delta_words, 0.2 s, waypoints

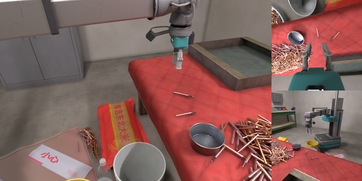R 129 275 559, 0 100 0, -10 0 100, 30. Camera 516, -2 56 83, 100 3 0

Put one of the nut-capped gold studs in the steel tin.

R down 28
